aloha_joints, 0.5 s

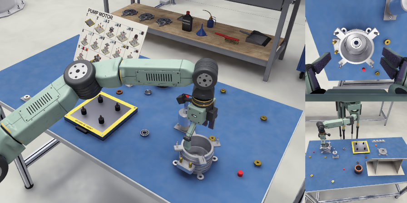R joints 27 113 98 58 67 95 -155, 574 -536 123, 0 -1 -100, 94 -34 0, 120. Torso joints 618. Base. Camera -122 -608 796, 75 25 -61, 31 -95 0
[0.470, 1.965, 1.708, 1.013, 1.163, 1.662, -2.704, 1.00, 0.618, 0.000, 0.000, 0.000]

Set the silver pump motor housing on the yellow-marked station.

[0.449, 1.907, 1.739, 1.082, 1.196, 1.581, -2.734, 1.00, 0.618, 0.000, 0.000, 0.000]
